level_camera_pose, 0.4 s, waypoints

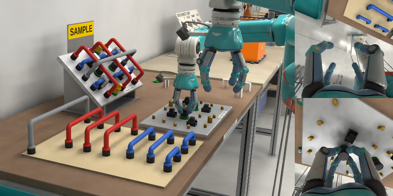R 139 435 1398, 1 100 0, 71 0 71, 22, tips 0 -18 123, 17 0 123, 0 18 123, -19 0 123. L 166 223 914, 0 100 1, -69 0 72, 70, tips 0 42 123, 41 0 123, 0 -41 123, -41 0 123. Base. Camera 477, 1 27 96, 100 -3 0
R535609599501600500571500571022t500500500i500500500m500500500r500500500 L542556479500600501431500572070t500500500i500500500m500500500r500500500 B500500500

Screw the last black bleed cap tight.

R535609599501600500596500527007t500517491i479500487m500479488r523500487 Li501500500m500499500r499500500
